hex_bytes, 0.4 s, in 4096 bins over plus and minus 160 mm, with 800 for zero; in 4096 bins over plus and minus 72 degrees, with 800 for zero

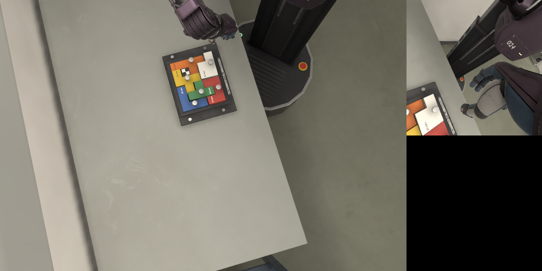R 46 915 445, -3 99 -12, 72 10 68, 34, tips 13 16 104, 18 62 105, 3 62 105, -7 27 57, -16 28 52. Base. Camera 1130, 0 99 16, 100 0 0

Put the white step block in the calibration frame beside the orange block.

done
